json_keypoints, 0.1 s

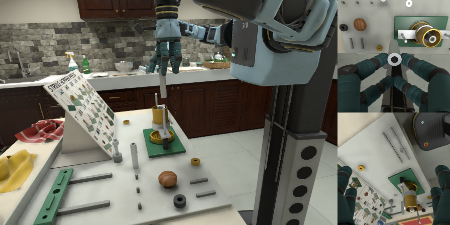R 379 -294 250, 9 24 -97, -94 35 0, 112, tips 18 -66 131, 19 66 131, -19 66 131, -19 -66 131. L 371 103 301, 0 1 -100, 16 -99 -1, 12, tips 18 15 131, 19 -13 130, -19 -6 128, -19 6 127. Base. Camera 398 680 377, -3 -94 -34, -100 5 -4
{"right": {"points": [367.6, -323.3, 365.4, 440.1, -317.6, 249.5, 316.9, -270.9, 249.6], "thumb": [18.4, -66.2, 130.8], "index": [18.6, 66.1, 131.1], "middle": [-18.6, 66.0, 131.3], "ring": [-18.6, -66.1, 131.2]}, "left": {"points": [370.5, 101.9, 420.9, 373.3, 86.9, 300.8, 368.1, 118.4, 301.0], "thumb": [18.5, 14.7, 130.8], "index": [18.6, -13.3, 130.3], "middle": [-18.6, -6.4, 127.6], "ring": [-18.6, 6.0, 127.4]}, "base": [0.0, 0.0, 0.000]}

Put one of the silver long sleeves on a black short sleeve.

{"right": {"points": [367.8, -323.6, 365.3, 440.2, -317.8, 249.3, 317.1, -271.1, 249.4], "index": [18.6, 66.2, 131.2], "middle": [-18.6, 65.9, 131.3], "ring": [-18.6, -66.2, 131.2]}, "left": {"points": [374.1, 46.0, 422.5, 375.5, 35.9, 302.5, 372.2, 55.9, 302.5], "thumb": [18.5, 5.1, 127.5], "index": [18.6, 2.0, 124.0], "middle": [-18.6, -0.7, 125.2], "ring": [-18.6, 0.4, 124.9]}, "base": [-0.1, 0.0, 0.000]}
